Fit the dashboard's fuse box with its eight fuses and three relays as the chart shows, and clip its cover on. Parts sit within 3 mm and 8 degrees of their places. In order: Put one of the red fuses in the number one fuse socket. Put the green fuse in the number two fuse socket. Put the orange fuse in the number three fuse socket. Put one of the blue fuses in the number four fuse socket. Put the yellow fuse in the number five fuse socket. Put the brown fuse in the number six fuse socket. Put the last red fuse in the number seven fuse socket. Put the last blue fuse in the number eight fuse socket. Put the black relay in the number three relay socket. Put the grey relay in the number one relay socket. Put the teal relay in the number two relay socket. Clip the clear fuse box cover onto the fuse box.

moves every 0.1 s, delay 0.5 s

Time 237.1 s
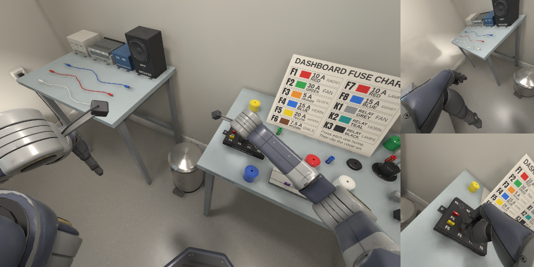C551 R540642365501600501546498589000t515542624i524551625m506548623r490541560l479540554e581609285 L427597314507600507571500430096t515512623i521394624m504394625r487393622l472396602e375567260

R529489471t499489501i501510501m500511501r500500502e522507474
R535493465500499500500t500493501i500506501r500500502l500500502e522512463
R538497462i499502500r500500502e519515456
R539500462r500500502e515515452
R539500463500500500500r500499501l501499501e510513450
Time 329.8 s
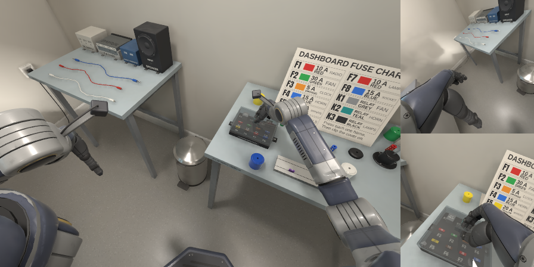C551 R557634384472594520546495589006t515534624i523555625m506555626r490543557l478542551e587610279 L427597314507600507571500430096t515512623i521394624m504394625r487393622l472396602e375567259

R501516498
R501516498
R501514498i500497499m500496499
R501507498
R501501498
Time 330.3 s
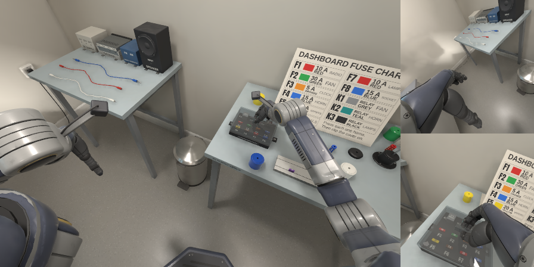C551 R557635385472594522546493589005t516534624i523554625m506554625r490543557l478542551e586611279 L427597314507600507571500430096t515512623i521394624m504394625r487393622l472396602e375567260

R500498499
R500496498
hold
hold
Rt500506498i499497499
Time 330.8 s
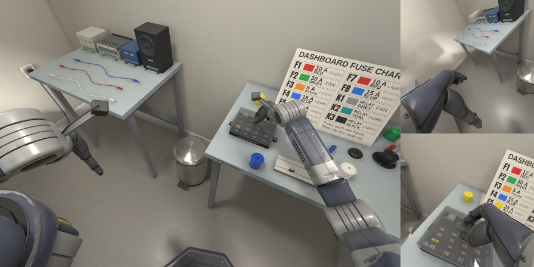C551 R558635385472594521546494589006t516533624i524554625m507554625r490543557l478542551e586611279 L427597314507600507571500430096t515512623i521394624m504394625r487393622l472396602e375567259

Rt500502500i500499500m500499500
R500496499t500499500i500501500m500501500
R500495499t500498500i500502500m500502500
R501487498t500497500i500503500m500503500
R502478497t500496500i500505500m500504500e507491505
R505472491501502503500t500489500i500513500m500514499r500499502l500498503
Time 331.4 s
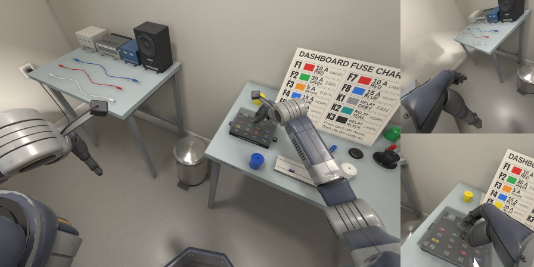C551 R557634384472594520546495589007t516533624i524555625m507554626r490543557l478542551e586611279 L427597314507600507571500430096t515512623i521394624m504394625r487393622l472396602e375567258

R509470483502504506500t500482500i500517500m500521499r500498507l500499503
R514473472503505508500t500486499i500518500m499519499r500498506l500499504
R518477463503505509500t500493500r500499503
R521482458503506509500r500500502l501498504
R521487457504506509500r500500502e501518464
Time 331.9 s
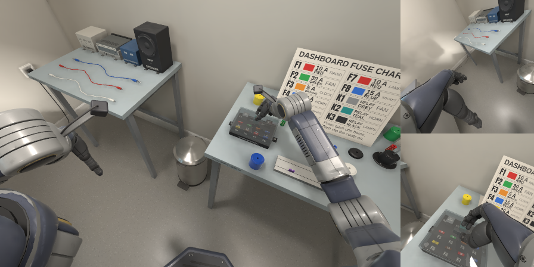C551 R558626383471593521547495588019t515527625i524561625m507561626r490542557l478542552e589608280 L427597314507600507571500430096t515512623i521394624m504394625r487393622l472396602e375567259

R520490459504505509500l501499503
R519491462503505508500r500500502
R517492466503505507500
R514493472503504506500
R508496483
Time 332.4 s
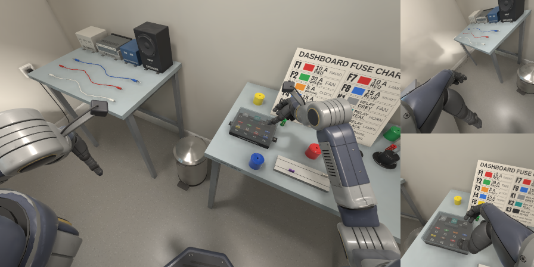C551 R567614364459586532557497582050t515514625i524579625m506580625r490540564l478539558e591617264 L427597314507600507571500430096t515512623i521394624m504394625r487393622l472396602e375567259

hold
hold
hold
hold
hold
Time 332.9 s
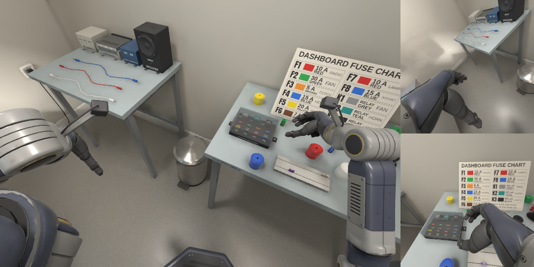C551 R575609349453579540564499577050t515514625i524579625m506580625r490540566l479539559e586624251 L427597314507600507571500430096t515512623i521394624m504394625r487393622l472396602e375567259

hold
hold
hold
hold
hold
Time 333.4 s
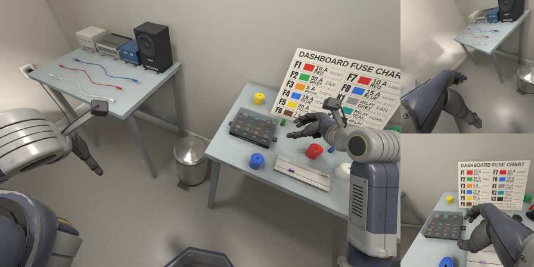C551 R575610349452579539563500577050t515514625i524579625m506580625r490540566l479539559e586624251 L427597314507600507571500430096t515512623i521394624m504394625r487393622l472396602e375567259

hold
hold
hold
hold
hold
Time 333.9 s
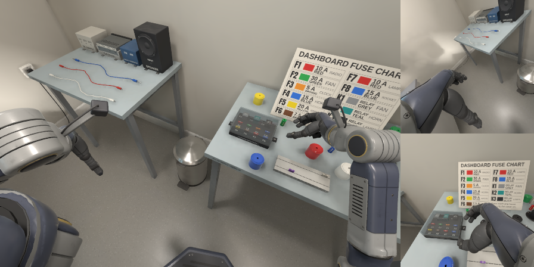C551 R575610349452579539563500577050t515514625i524579625m506580625r490540566l479539559e586624251 L427597314507600507571500430096t515512623i521394624m504394625r487393622l472396602e375567259

done
